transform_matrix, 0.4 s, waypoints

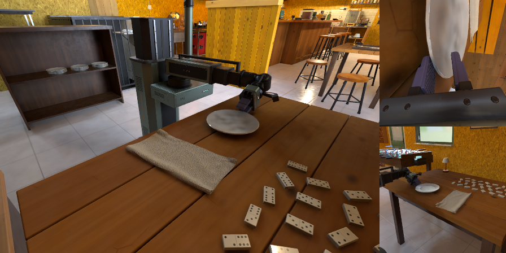R 554 -95 31, 3 -90 -43, 1 -43 90, 28. Camera 906 -750 359, -62 61 -50, 70 71 1
matrix: 0.999 0.012 0.029 0.554 0.032 -0.434 -0.900 -0.095 0.001 0.901 -0.434 0.031; gripper: 0.028

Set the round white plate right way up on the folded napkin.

matrix: 0.999 0.015 0.029 0.553 0.033 -0.426 -0.904 -0.099 -0.001 0.905 -0.426 0.031; gripper: 0.000
